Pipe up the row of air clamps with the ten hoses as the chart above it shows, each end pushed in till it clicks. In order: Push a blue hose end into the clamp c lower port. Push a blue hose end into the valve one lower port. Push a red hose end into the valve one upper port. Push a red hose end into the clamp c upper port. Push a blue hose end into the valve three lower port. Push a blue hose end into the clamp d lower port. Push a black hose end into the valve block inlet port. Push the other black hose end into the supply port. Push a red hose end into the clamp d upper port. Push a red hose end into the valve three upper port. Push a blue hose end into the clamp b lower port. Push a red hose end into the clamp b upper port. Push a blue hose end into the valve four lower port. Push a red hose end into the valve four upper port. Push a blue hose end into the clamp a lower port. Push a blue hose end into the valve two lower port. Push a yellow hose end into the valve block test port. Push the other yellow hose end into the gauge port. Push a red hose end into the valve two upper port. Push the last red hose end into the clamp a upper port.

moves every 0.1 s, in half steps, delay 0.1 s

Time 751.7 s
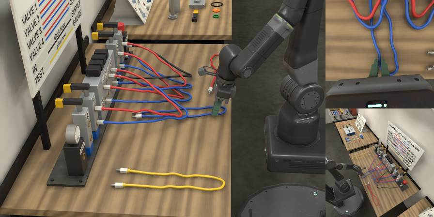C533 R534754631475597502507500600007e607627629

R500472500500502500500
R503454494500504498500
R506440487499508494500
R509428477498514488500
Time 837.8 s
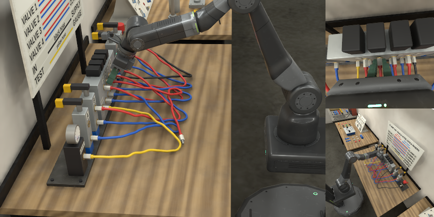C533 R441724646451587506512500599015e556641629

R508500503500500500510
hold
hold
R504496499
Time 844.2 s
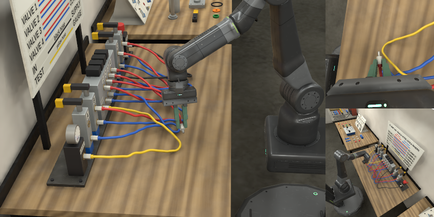C533 R503742595503595469401500490013e577632620

R481470476496530501500
R476462469496540501500
R473456463496548501500
R469452462496552503500
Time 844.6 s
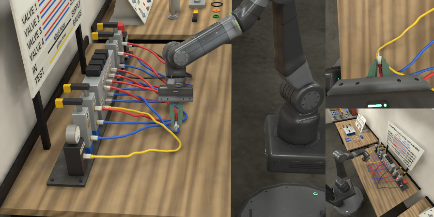C533 R499736589496594467401500513013e579632620

R467452464494554503500
R461452465494556503500
R457454465494556503500
R454456470494554503500
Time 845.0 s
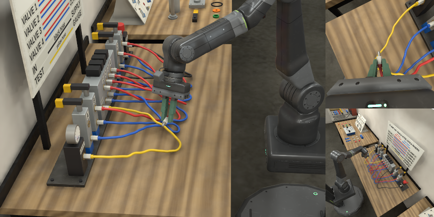C533 R489724580479593469417500556013e584631618

R448458477495554505500
R440462486495554507500
R431468495495554507500
R426478502495554507500
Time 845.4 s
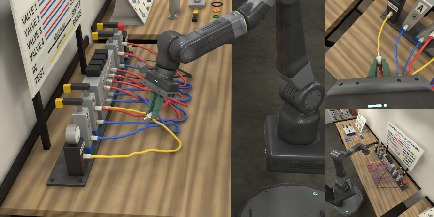C533 R476716577465591477445500583013e581632615

R424488504497554508500
R422498504497554508500
R424510504497554508500
R424528504499554510500
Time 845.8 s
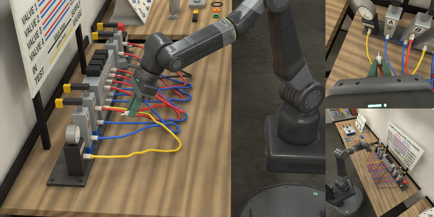C533 R461716577455589489477500597013e574635611

R428540504499550510500
R434540507501538506500
R445530509501524504500
R459518510501512504500
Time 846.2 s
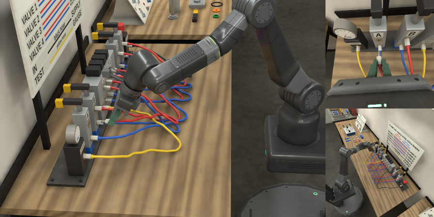C533 R445724578450586506510499599013e558645602

R475508507
R488500504
hold
R500498502500502500500
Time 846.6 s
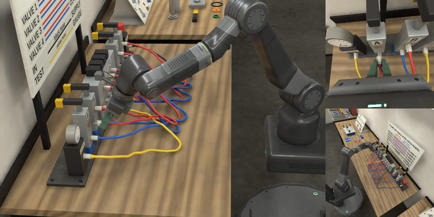C533 R441726579449586507512499599013e555647601

hold
hold
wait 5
R496496503498500498500
R490494501
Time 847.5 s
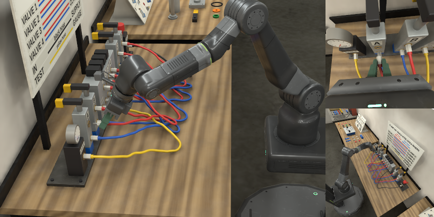C533 R441726579449586507512499599013e554647601

R490496501
R492498503500500498500
R491496505
R489498506
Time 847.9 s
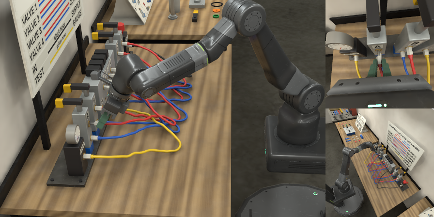C533 R438725579450587506512500599013e552648601

R492500503
hold
hold
R500500500
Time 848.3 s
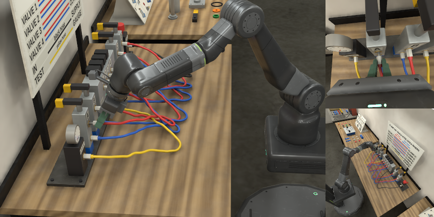C533 R437725579451587506512500599013e551649601

R504500497
R503500496
R502500498
R498498500
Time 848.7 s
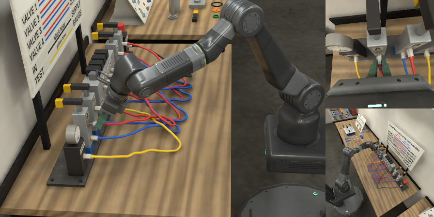C533 R437726579450587506512500599013e551649600

R494498503
hold
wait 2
R498498502
R492498503
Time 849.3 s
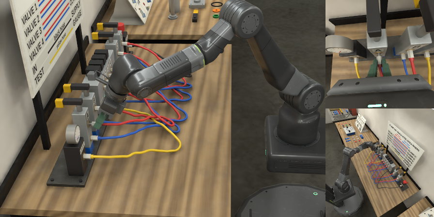C533 R436726579450587506512500599013e551650600

R486498502
R484498502
R482498502
R480498503
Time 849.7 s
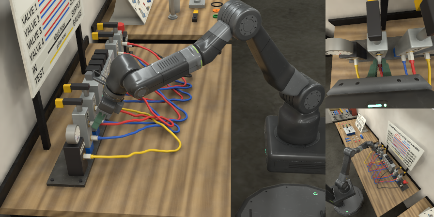C533 R435726579451587506512500599013e549651600

R484498502
hold
R488498502
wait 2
R496498503
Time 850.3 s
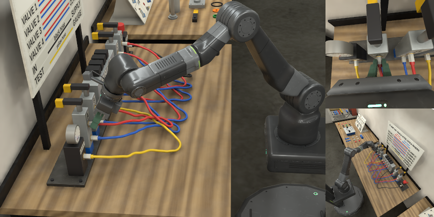C533 R434726579452587506513500599013e548652600

R504496503
R506496503
R506496503500500502514
R505496503500500502512
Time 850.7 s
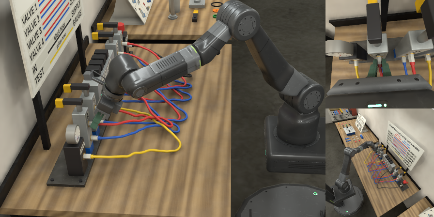C533 R434726579450587506512500599013e549651600

hold
hold
hold
R504498501
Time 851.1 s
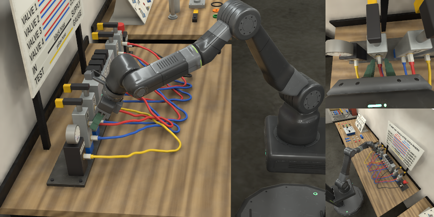C533 R434725579450586506512500599025e549650600

R504496501
R508488501
R514476502
R527458502
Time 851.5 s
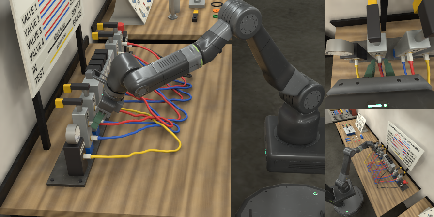C533 R435723579450586506512500599025e551649601

R537444505500500498540
R559448516499500496540
R579462534499500494540
R591470546499500494540
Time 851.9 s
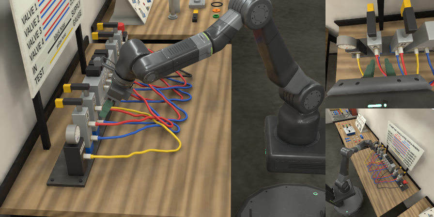C533 R447713583452587506512500599050e562641606

R592474552499500494540
R596478552499500492532
R599480549499502490500
R601480545499502492500
